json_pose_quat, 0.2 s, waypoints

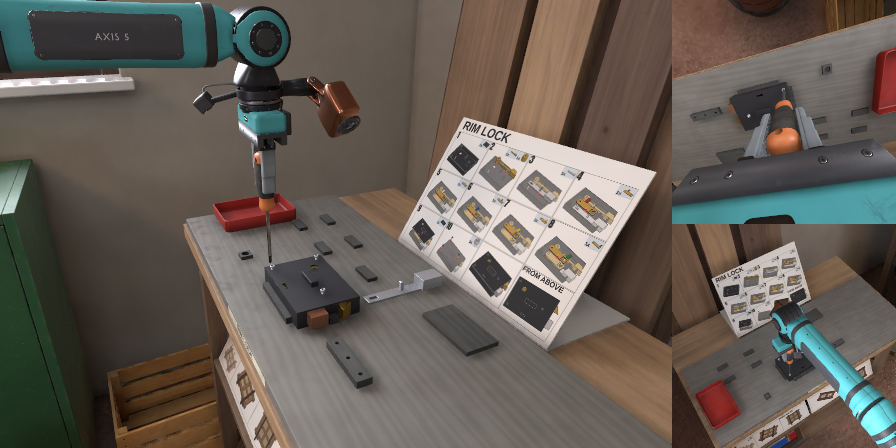R 661 35 215, 0 1 -100, -2 100 1, 33. Camera 464 -708 478, 37 84 -41, 92 -40 0
{"arm": {"position": [0.661, 0.035, 0.215], "rotation": [0.001, -0.008, 1.000, 0.003], "gripper": 0.033}}

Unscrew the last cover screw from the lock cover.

{"arm": {"position": [0.662, 0.035, 0.214], "rotation": [0.000, 0.439, 0.899, 0.001], "gripper": 0.023}}
